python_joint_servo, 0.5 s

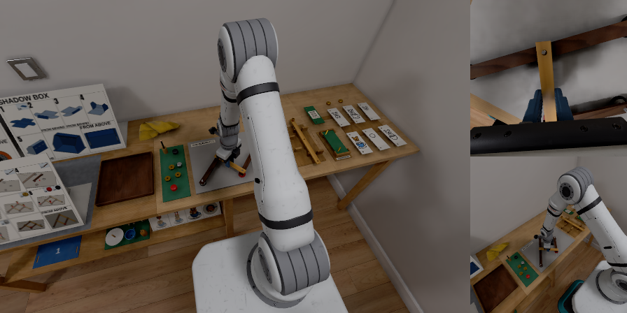R joints -3 44 117 0 19 -38, 521 27 48, 0 0 -100, 65 -76 0, 19. Torso joints 580. Base. Head -14 53. Camera -4 132 803, 58 -14 -80, -24 -97 0
arm.servo_j([-0.058, 0.774, 2.039, 0.003, 0.327, -0.655])
arm.gripper.move(0.019)
torso.move(0.580)
base.move(0.000, 0.000, 0.000)
head.move(-0.243, 0.925)

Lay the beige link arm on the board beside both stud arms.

arm.servo_j([-0.058, 0.788, 2.036, 0.003, 0.315, -0.655])
arm.gripper.move(0.000)
